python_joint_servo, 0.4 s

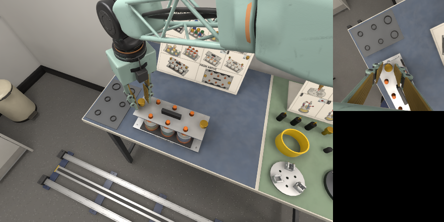R joints 21 52 61 0 67 12, 958 -347 114, 0 0 -100, -54 -84 0, 44. Torso joints 59. Base. Camera 713 -27 680, 20 -47 -86, -92 -39 0
arm.servo_j([0.359, 0.909, 1.066, 0.004, 1.166, 0.215])
arm.gripper.move(0.044)
torso.move(0.059)
base.move(0.000, 0.000, 0.000)

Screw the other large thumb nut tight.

arm.servo_j([0.358, 0.886, 1.029, 0.004, 1.226, 0.216])
